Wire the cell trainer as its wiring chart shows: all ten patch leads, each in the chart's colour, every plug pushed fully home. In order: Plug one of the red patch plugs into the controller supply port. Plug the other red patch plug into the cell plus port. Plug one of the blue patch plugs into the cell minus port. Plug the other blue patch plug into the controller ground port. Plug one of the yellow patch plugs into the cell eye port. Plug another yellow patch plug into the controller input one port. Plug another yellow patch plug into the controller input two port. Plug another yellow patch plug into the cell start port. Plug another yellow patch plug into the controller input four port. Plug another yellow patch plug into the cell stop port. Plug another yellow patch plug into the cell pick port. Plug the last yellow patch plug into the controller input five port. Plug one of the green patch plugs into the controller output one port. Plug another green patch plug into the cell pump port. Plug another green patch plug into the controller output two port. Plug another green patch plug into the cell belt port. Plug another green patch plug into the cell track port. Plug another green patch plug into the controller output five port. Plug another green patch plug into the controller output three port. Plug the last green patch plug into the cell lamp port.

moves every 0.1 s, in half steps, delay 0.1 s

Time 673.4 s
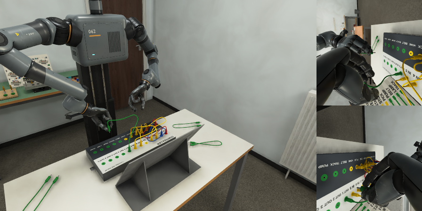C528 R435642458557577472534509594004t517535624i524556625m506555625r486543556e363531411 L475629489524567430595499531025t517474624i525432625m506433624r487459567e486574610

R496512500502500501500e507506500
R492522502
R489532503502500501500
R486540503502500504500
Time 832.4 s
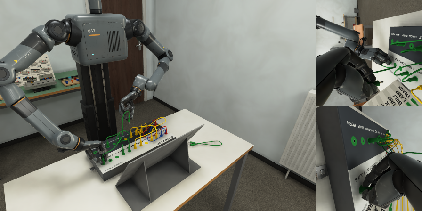C528 R433670427555578472544502590003t516535623i524555624m506555624r487542558e345564429 L463632469524568430595499531004t517465624i524445624m506444625r486457557e513577582

hold
R501510498
R501508498
R501504498
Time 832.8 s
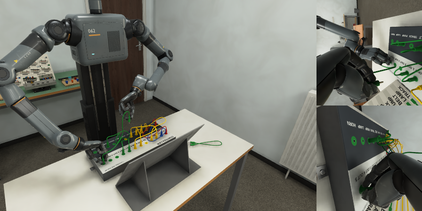C528 R433670427555578472544502590003t516535623i524555624m506555624r486542556e345564429 L463632469524568430595499531004t517465624i524445624m506444625r486457557e513577582

R501502498
hold
R501500498i499487495
Rt503518493i499493497m500493496r500500502
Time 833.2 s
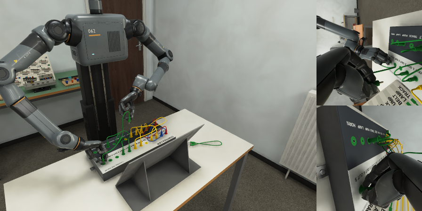C528 R433670427555579472544502590003t516535623i524555624m506555624r486542556e345564429 L463632469524568431595499532004t517465624i524445624m506444625r486457557e513577582

Rt501503498i500504499m500504499r500498506
Rt500493500i501512500m500511500r500499507
Rt500491501i501511500m500512500r500500507
Rt500490501i501509501r500499505
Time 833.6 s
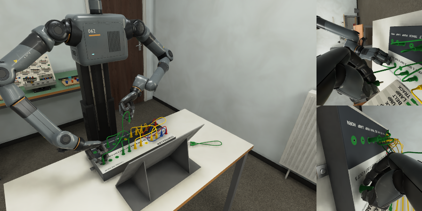C528 R433670427555579472544502590013t517532623i525562624m506562624r487541562e345564429 L464632469524568431595499532004t517465624i524445624m506444625r486457557e513577582

Rt500495500m500503500
Rt500499500
Ri500502500
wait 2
R491492506
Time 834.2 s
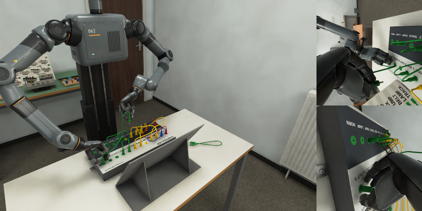C528 R433670427555578472544502590025t517526624i525568624m506567624r487540566e345564429 L464632469524568431595499532004t517465624i524445624m506444625r486457557e513577582

R482480510
R475470510502504497500i500499500
R474466512506508494500 L497500501
R479468508511514490500 L491500499503498499500
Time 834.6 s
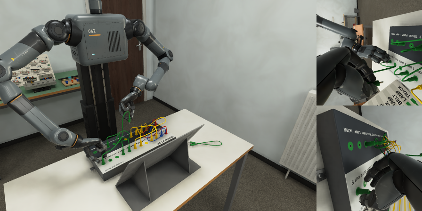C528 R430666429555578472545501589025t517526624i525569625m506567624r487540566e341560430 L464632469524568431595499532004t517465624i524445624m506444625r486457557e513577582

R485472505516518486500i500499500 L485500498506494499500
R488478504519522484500 L478502498507492500500
R489482503518522483500 L473504498510492499500
R492482502517522484500 L473506495511490497500e453534497
